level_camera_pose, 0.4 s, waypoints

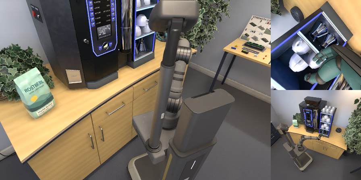R 191 476 1255, -58 -56 59, -39 83 40, 39, tips 13 14 105, 18 65 106, 4 66 105. Base. Camera 1667, 2 64 77, 100 -3 0
R548619564442444559461583540039t500500500i500500500m500500500 B500500500

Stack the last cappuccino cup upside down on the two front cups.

R560619552442444559461583540080t500476499i500524498m500524500
